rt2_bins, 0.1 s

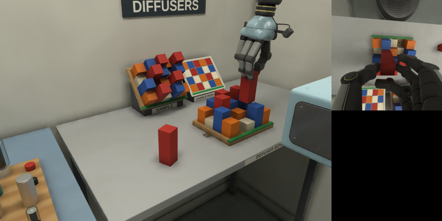R 545 -185 1072, 7 7 -100, -1 100 7, 34, tips 0 -27 176, 30 37 178, 0 30 180, -30 -17 149. Base. Camera 22 512 1286, 77 -50 -40, -55 -83 -2

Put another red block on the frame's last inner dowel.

0 128 128 126 128 128 128 222 128 128 128 128 128 128 128 128 128 128 128 128 128 128 128
